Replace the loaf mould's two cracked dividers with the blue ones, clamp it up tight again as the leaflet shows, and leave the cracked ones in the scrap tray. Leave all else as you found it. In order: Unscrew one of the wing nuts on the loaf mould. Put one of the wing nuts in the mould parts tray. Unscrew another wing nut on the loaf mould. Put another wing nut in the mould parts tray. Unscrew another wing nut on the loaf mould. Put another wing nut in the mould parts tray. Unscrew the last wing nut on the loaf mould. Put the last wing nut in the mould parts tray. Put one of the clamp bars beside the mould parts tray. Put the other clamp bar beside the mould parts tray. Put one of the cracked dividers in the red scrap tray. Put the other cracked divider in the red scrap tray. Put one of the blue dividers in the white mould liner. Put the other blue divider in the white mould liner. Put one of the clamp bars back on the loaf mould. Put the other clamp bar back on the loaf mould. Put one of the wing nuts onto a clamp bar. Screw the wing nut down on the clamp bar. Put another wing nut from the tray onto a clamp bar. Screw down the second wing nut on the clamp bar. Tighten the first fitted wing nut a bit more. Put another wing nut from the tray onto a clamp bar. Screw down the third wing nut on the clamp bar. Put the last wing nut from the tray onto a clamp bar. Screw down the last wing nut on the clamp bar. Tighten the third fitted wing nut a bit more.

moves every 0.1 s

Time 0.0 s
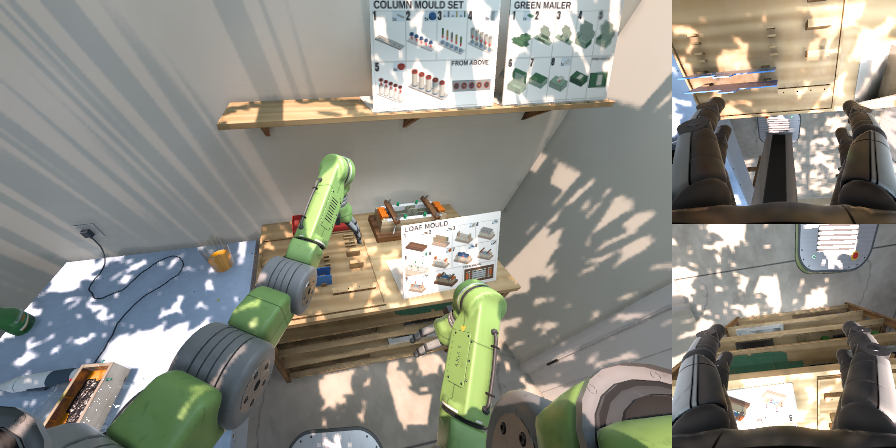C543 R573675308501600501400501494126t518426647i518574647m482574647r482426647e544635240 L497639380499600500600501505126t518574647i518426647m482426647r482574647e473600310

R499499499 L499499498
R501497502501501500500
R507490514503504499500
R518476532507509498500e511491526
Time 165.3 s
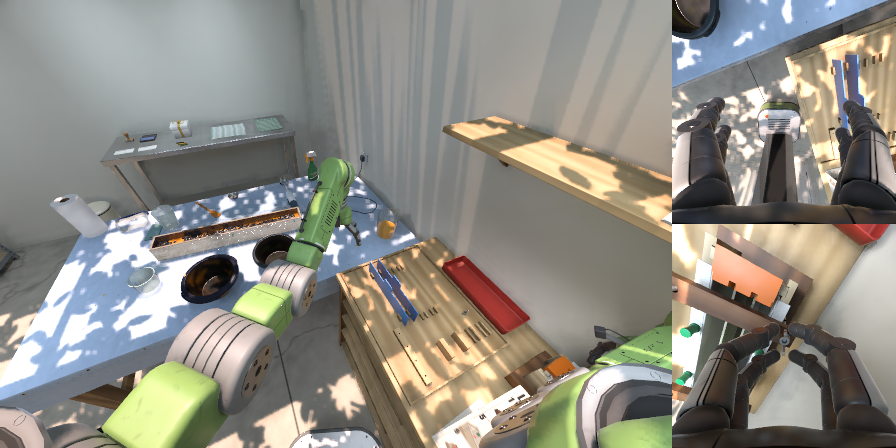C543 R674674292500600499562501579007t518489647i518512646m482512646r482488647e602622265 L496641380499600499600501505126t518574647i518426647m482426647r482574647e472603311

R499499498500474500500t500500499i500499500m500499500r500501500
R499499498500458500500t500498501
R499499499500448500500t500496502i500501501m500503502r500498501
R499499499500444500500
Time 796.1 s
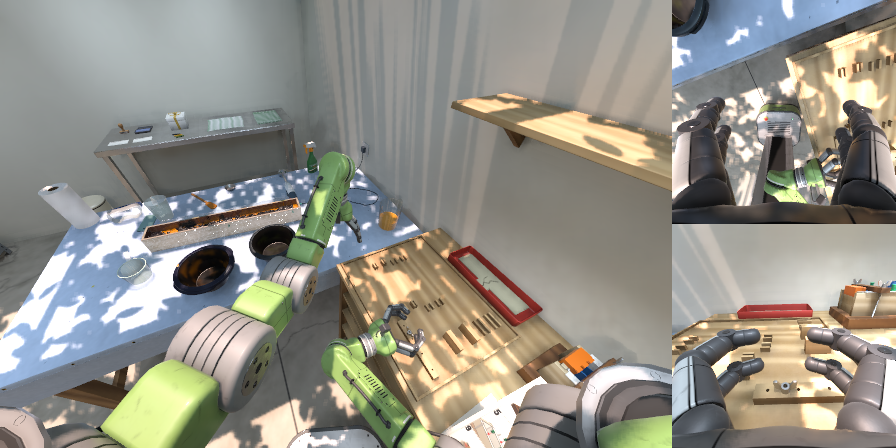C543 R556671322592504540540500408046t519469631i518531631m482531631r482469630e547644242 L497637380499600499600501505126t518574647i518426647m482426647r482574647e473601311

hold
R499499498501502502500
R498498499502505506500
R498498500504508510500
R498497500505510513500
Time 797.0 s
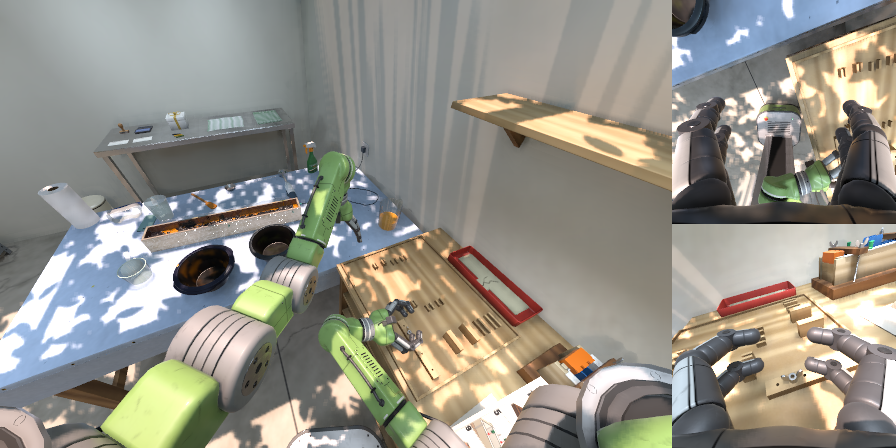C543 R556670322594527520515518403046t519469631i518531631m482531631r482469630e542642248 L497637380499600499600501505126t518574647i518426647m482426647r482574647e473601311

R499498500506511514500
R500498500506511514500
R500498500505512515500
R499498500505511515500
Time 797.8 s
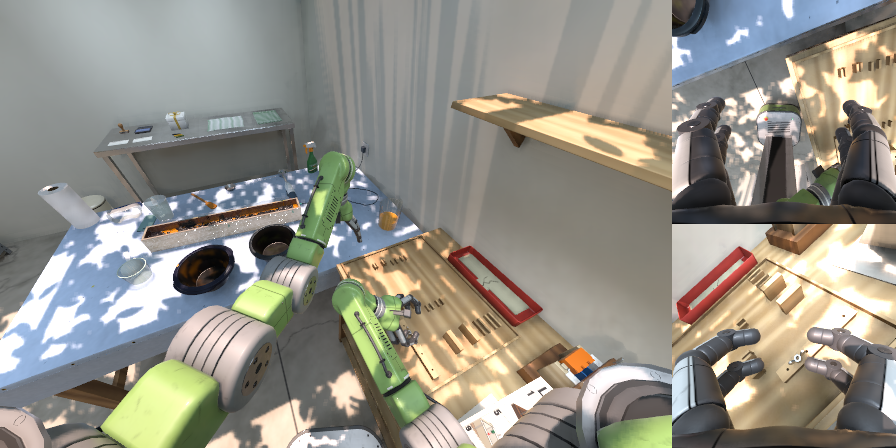C543 R556671322578562499473532409046t519469631i518531631m482531631r482469630e541636254 L497637380499600499600501505126t518574647i518426647m482426647r482574647e473601311

R500498499506511514500
R501499500506511514500
R501500500506511514500
R501499499506511514500
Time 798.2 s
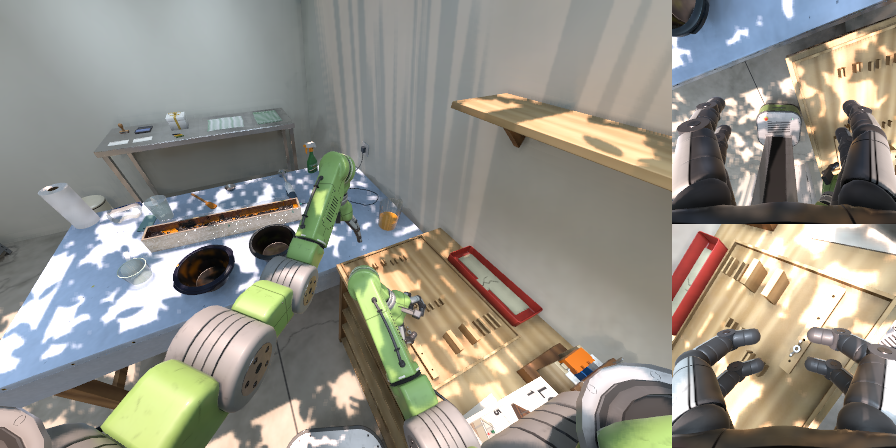C543 R556671322563577493452532418046t519469631i518531631m482531631r482469630e542633254 L497637380499600499600501505126t518574647i518426647m482426647r482574647e473601311

R501499499506511514500
R501500499505511514500
R501501499506511515500
R502501499506511514500
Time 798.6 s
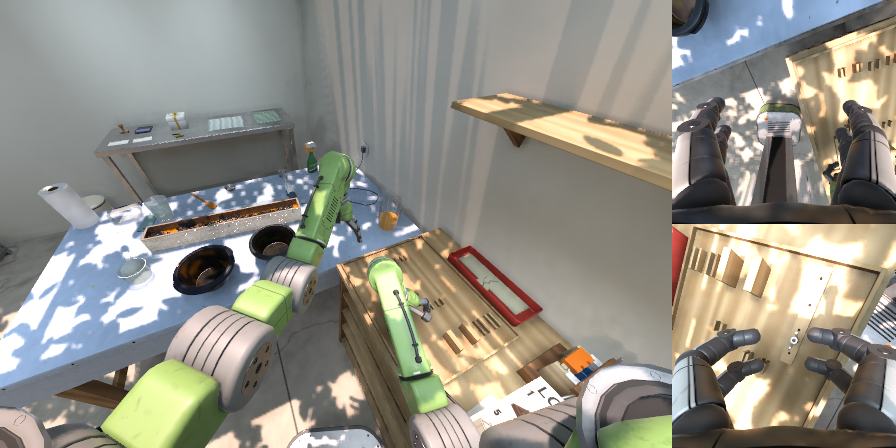C543 R556672322545589491434526430046t519469631i518531631m482531631r482469630e543633254 L497637380499600499600501505126t518574647i518426647m482426647r482574647e473601311

R502501499506511514500
R501501499506511514500
R501502499506511514500e504501497
R501502499505511514500
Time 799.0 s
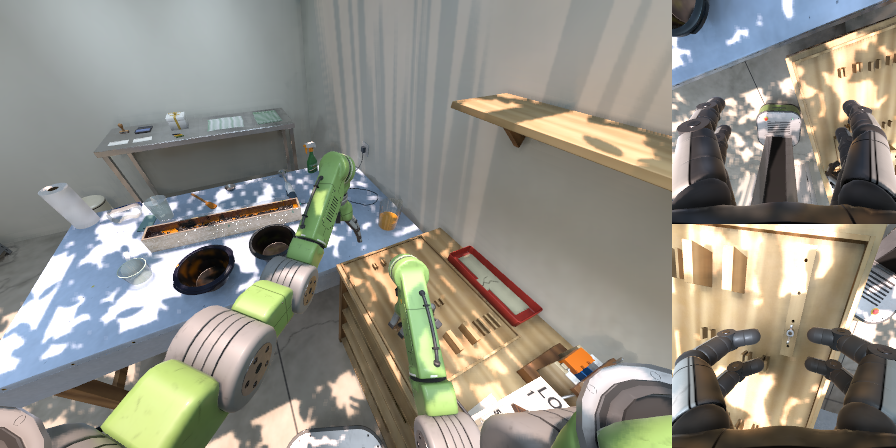C543 R556673322524597494419516443046t519469631i518531631m482531631r482469630e545634252 L497637380499600499600501505126t518574647i518426647m482426647r482574647e473601311

R501502498506511514500e503503496
R502503498506511514500
R501502498505509511500
R501501499503507508500e501502498
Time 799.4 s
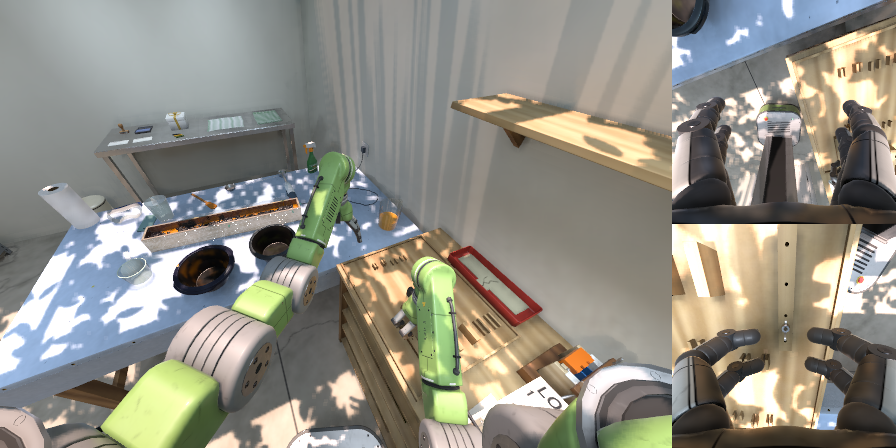C543 R557675322505600499410504457046t519469631i518531631m482531631r482469630e546636250 L497637380499600499600501505126t518574647i518426647m482426647r482574647e473601311

R500501499
R499500499501501501500
hold
R499499499500500500500
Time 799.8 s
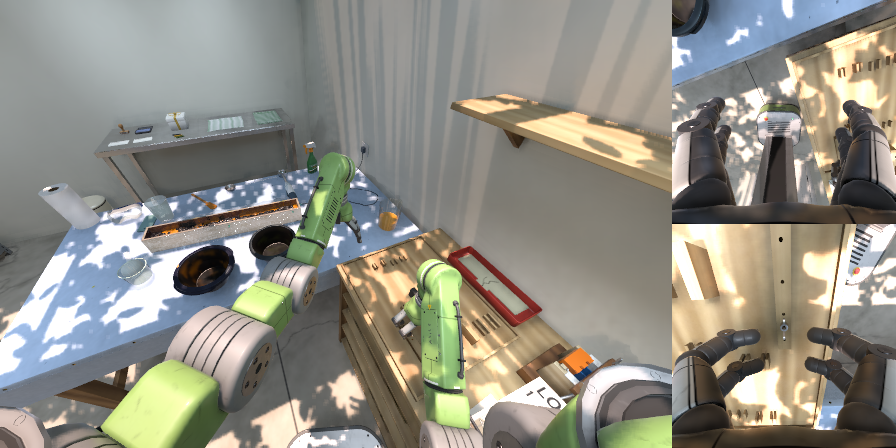C543 R557675322501600501408501460046t519469631i518531631m482531631r482469630e546637249 L497638380499600499600501505126t518574647i518426647m482426647r482574647e473601311

hold
hold
Rt500499500
Rt500495505i500505505m500505505r500495505
Rt500482514i500518514m500519514r500482514
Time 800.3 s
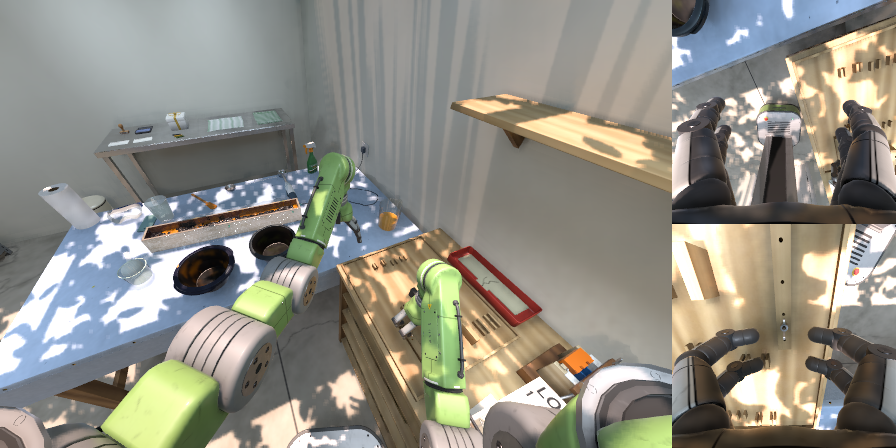C543 R557675322501600500408501460052t519466634i518534634m482534633r482466633e546637249 L497638380499600499600501505126t518574647i518426647m482426647r482574647e473601311

Rt500472516i500533516m500533516r500467516
Rt500466510i500536510m500536510r500464510
Rt500476503
Rt500485500m500512500r500488500
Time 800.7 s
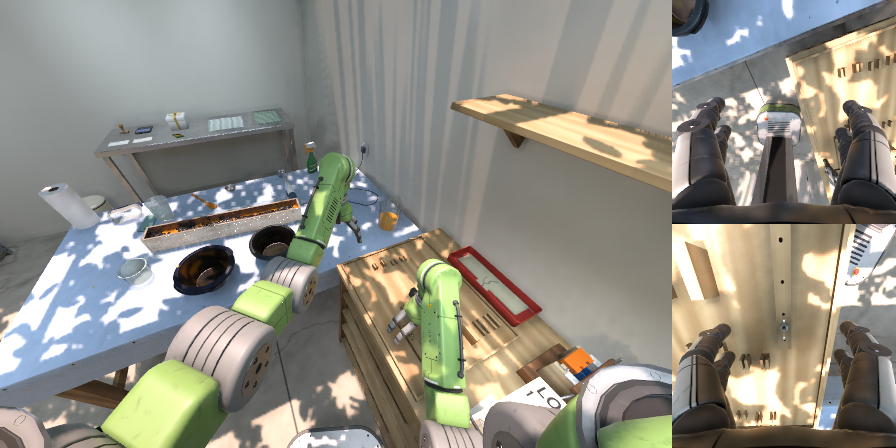C543 R557675322501600500408501460126t519430647i518572647m482572647r482428647e546637249 L497638380499600499600501505126t518574647i518426647m482426647r482574647e473601311

Rt500494499i500503500
Ri500501500m500501500r500499500
Rt500505500i500497500m500497500r500503500
Rt500511500i500491500m500491500r500509500
Rt500512500i500489500m500489500r500512500
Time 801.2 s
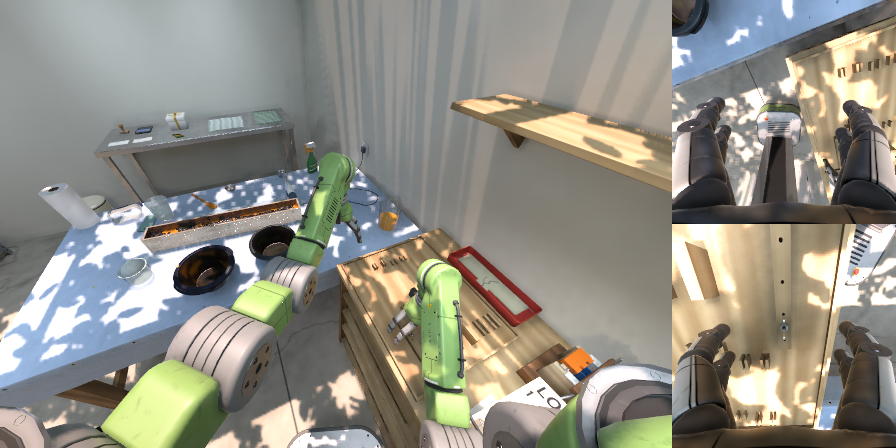C543 R557675322501600500408501460117t519434647i518567647m482568647r482432647e546637249 L497638380499600499600501505126t518574647i518426647m482426647r482574647e473601311

Rt500509500i500489500m500489500r500511500
Rt500506500i500490500m500489500r500511500
Rt500505500i500490500m500489500r500511500
Rt500505500i500490500m500489500r500511500
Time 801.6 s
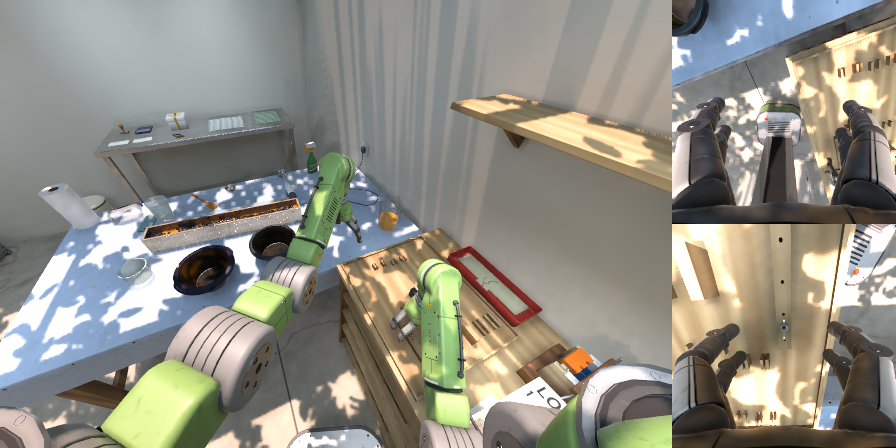C543 R557675322501600500408501460096t519443647i518555647m482554647r482446647e546637249 L497638380499600499600501505126t518574647i518426647m482426647r482574647e473601311

Rt500505500i500490500m500489500r500511500
Rt500506500i500489500m500489500r500511500
Rt500507500i500489500m500489500r500511500
Rt500508500i500489500m500489500r500511500
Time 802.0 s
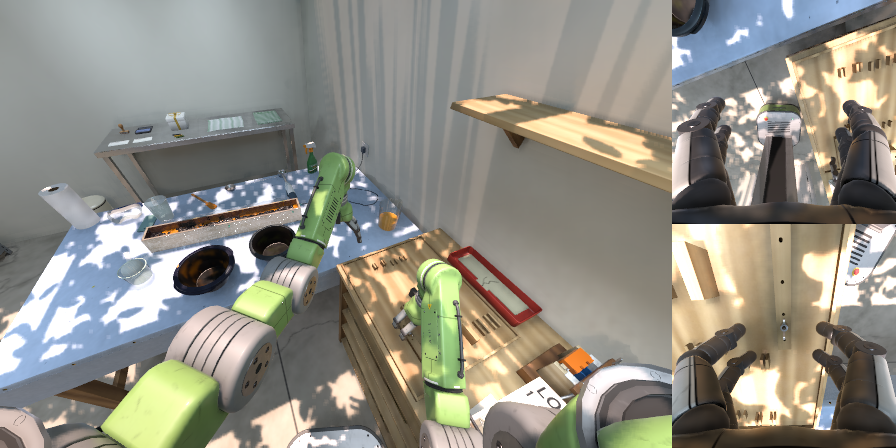C543 R557675322501600500408501460076t519451647i518542647m482542647r482459647e546637249 L497638380499600499600501505126t518574647i518426647m482426647r482574647e473601311

Rt500509500i500489500m500488500r500512500
Rt500509500i500488500m500488500r500512500
Rt500508500i500488500m500488500r500512500
Rt500510500i500487500m500487500r500513500
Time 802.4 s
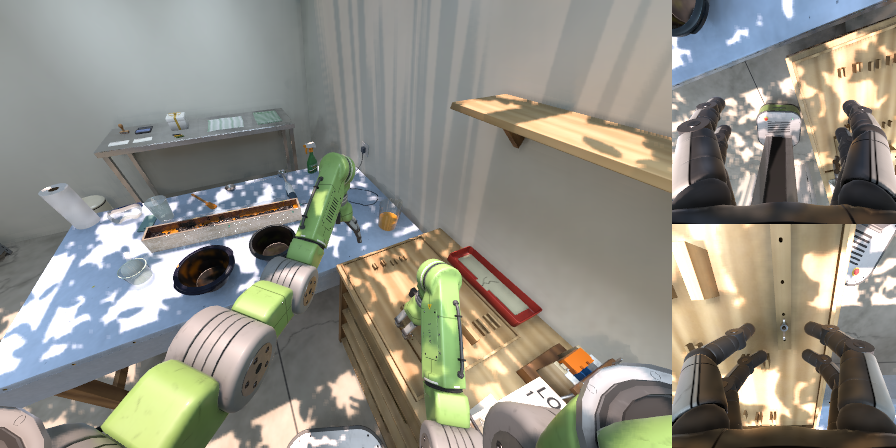C543 R557675322501600500408501460055t519460647i518531647m482530647r482471647e546637249 L497638380499600499600501505126t518574647i518426647m482426647r482574647e473601311

Rt500512499i500487499m500487499r500513499
Rt500512500i500488500m500492500r500508500
Rt500513500i500494500m500494500r500506500
Rt500512500i500495500m500496500r500504500
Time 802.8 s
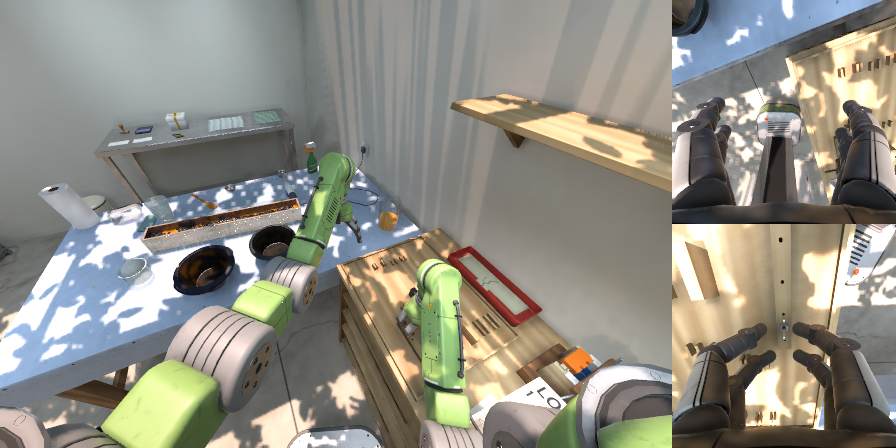C543 R557675322501600500408501460024t519477647i518517647m482518647r482483647e546637249 L497638380499600499600501505126t518574647i518426647m482426647r482574647e473601311

Rt500502499i500496499m500496499r500503499
Rt500504498i500491497m500491497r500509497
Rt500504500i500499500m500499500r500501500
Rt500504500i500497499m500497499r500503499
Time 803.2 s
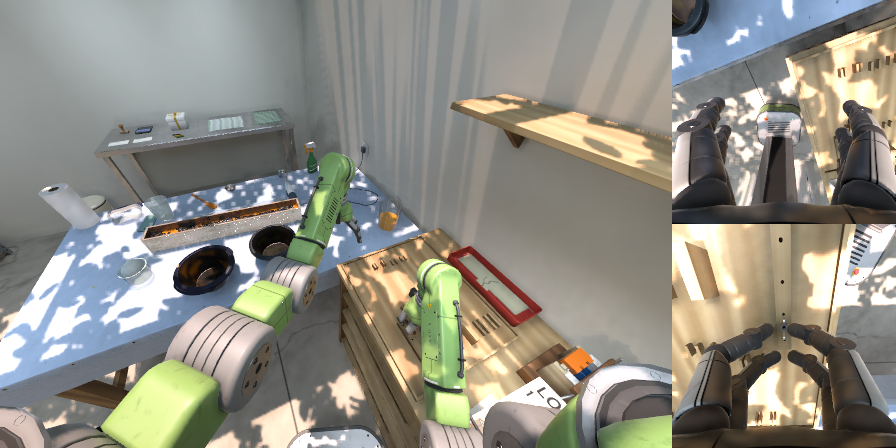C543 R557675322501600500408501460013t519483646i518512646m482512646r482488646e546637249 L497638380499600499600501505126t518574647i518426647m482426647r482574647e473601311

Rt500506498i500493497m500493497r500507497
Rt500502501i500503501m500502501r500497501
Rt500501501r500496502
hold
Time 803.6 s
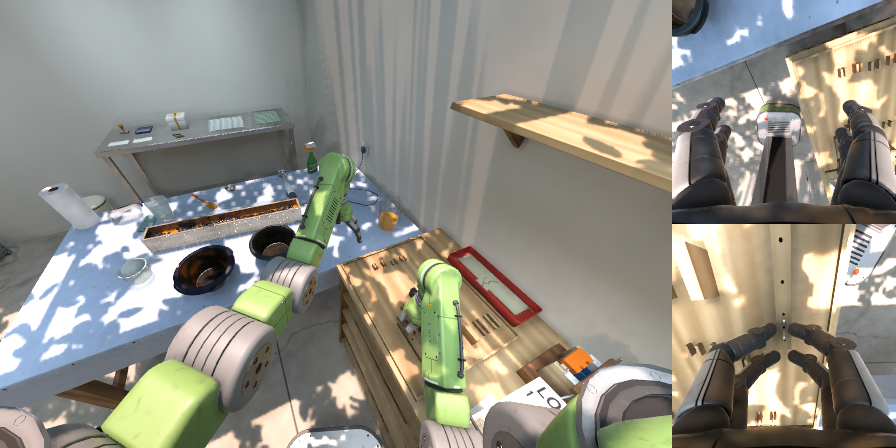C543 R557675322501600500408501460012t519485647i518513646m482513646r482487646e546637249 L497638380499600499600501505126t518574647i518426647m482426647r482574647e473601311

Rm500503501
hold
R499501499
R499502499
R499503499e500498499
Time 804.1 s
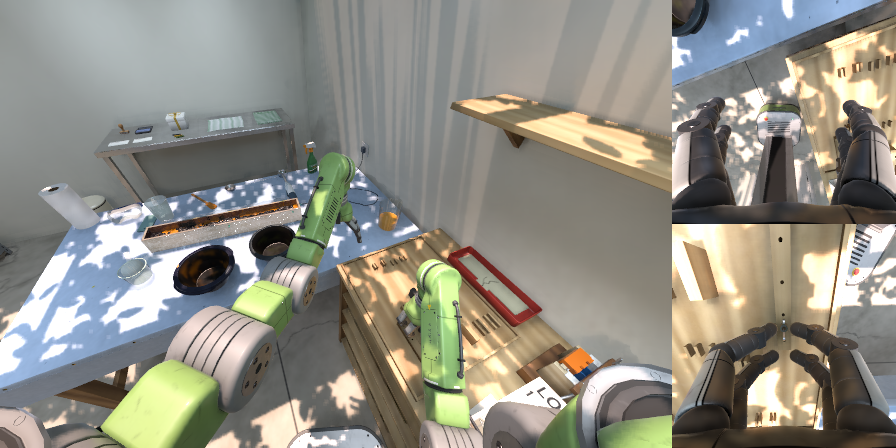C543 R557676322501600500408501460014t519485647i518515647m482514647r482486647e546637249 L497638380499600499600501505126t518574647i518426647m482426647r482574647e473601311

R500502499
R499502499
R499503498
R499503499
